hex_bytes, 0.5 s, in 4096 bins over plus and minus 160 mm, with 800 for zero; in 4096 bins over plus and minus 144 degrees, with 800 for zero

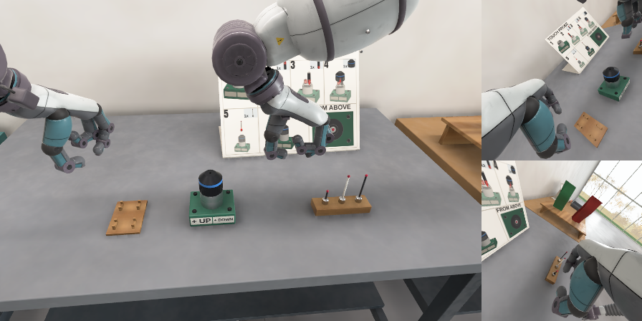R 117 345 494, 3 100 0, 100 -2 9, 20, tips 24 31 133, 25 87 135, 8 54 93. L -289 329 460, 0 100 0, -34 0 -94, 13, tips 24 -35 133, 26 -82 136, 9 -55 93. Camera 1343, 1 58 81, 100 -1 0

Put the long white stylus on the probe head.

78EBD28767F881F4FBE2F8008008007FF7E7800800800800805801800800800800E40800800800800800800800800800
